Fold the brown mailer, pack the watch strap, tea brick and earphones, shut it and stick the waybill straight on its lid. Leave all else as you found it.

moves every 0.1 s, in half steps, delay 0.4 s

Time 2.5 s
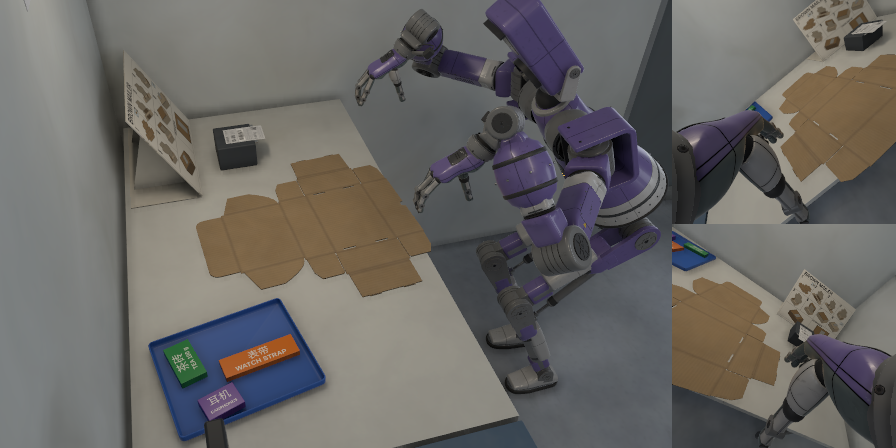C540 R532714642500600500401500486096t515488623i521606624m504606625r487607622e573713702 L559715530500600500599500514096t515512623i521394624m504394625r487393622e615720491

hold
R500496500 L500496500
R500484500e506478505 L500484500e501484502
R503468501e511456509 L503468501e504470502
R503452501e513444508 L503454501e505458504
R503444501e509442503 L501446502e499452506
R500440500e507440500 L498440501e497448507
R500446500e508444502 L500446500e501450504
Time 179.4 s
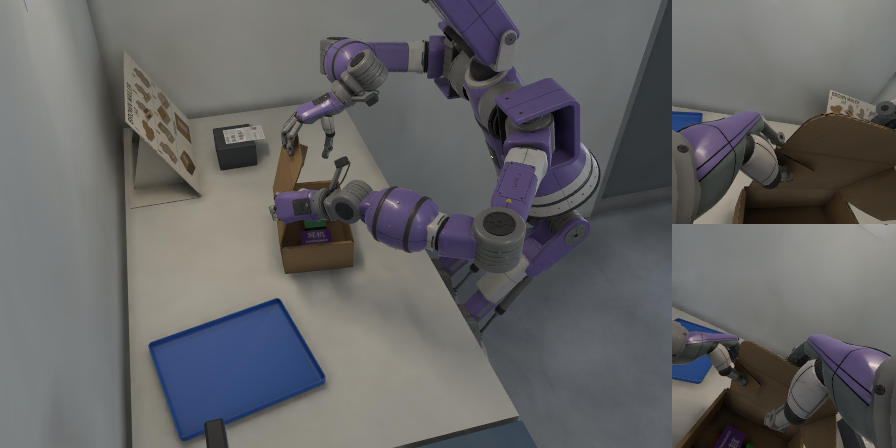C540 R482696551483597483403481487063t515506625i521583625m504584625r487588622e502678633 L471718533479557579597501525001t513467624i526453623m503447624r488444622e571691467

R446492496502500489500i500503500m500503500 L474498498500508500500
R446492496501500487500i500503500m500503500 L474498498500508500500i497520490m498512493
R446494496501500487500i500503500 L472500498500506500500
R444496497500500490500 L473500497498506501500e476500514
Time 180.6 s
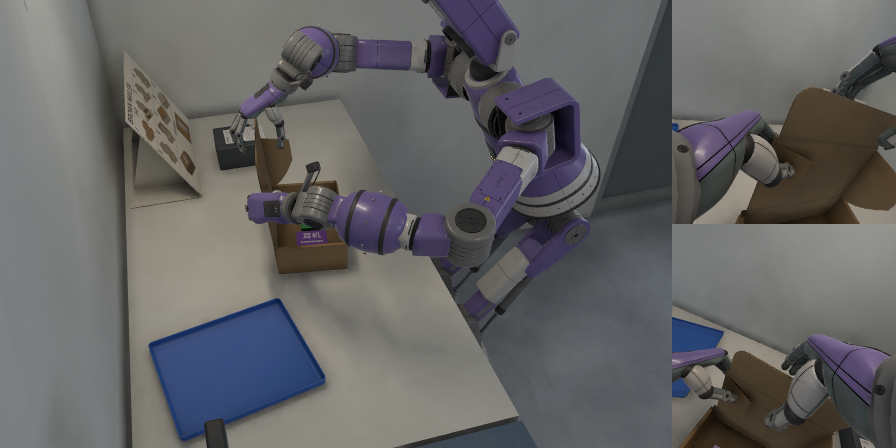C540 R458691549502599486401501487067t515506625i521588625m504587625r487589622e502673626 L460717532489557581599500513001t515464624i520447625m502448623r488448620e560694474

L499502498
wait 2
R499500506t500499500i500499500m500499500
R496502537496500501500t500505500i500495500m500495500r500495500
R494502572490500500500t500509500
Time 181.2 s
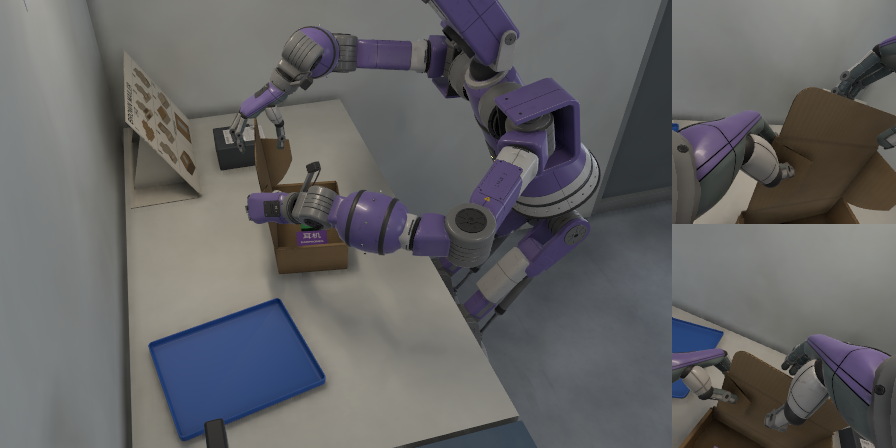C540 R458691549502599486401500487067t515506625i521588625m504587625r487589622e502673626 L460717532489557581599500513001t515464624i519447625m503448623r488448620e560694474

R492502591479500498500i500495500m500495500r500495500 L500502500t507461478m502515490r501504498
R494502587468500496500t500503500i500495500m500495500r500495500e511540614 L500502500499500498500
R495502581465500495500t500499500i500499500m501500500r500495500
R495500584465500495500t501510499i500493500m500497500 Lm500514491r500503498
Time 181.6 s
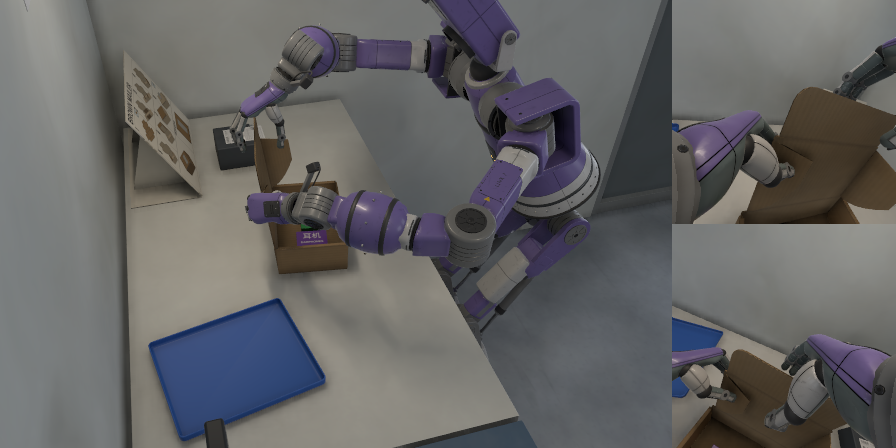C540 R458691551502599485401500487065t515506625i521586625m504586625r487588622e502674629 L460717532489557581599500513001t516464624i520447625m503448623r488448620e560694474

R495500584463500496500t500501500i500499500m500499500
R495504584463500496500t500509499i500494500m500496500
R494510587465500495500t499496500i500502500m500499500
R493518585465500495500t500497500
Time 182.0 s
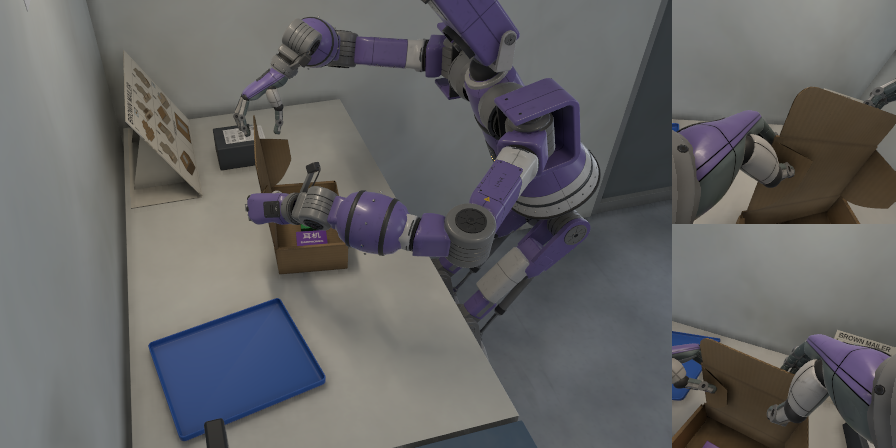C540 R457691570504593464401499487053t515513625i521580625m504581625r487580622e506684656 L460717532490557581599500513001t516464624i520447625m505448623r488448620e560694474

R493534571465500495500m500501500e563534580
R493552556463500496500t500498500i500501500
R493570536463498496500
R493582515465500495500
